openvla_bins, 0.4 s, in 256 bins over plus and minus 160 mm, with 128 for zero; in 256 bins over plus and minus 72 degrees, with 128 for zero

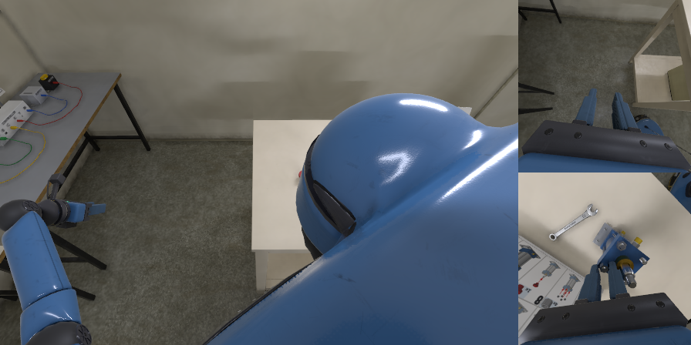R 549 3 899, 0 62 79, -70 56 -44, 18. L -521 112 762, 9 6 99, 99 12 -10, 30. Base. Head -48 52. Camera 876, 0 -62 -79

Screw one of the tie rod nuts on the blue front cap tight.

128 128 128 128 128 128 0 128 128 128 128 128 128 82 128 128 128 128 128
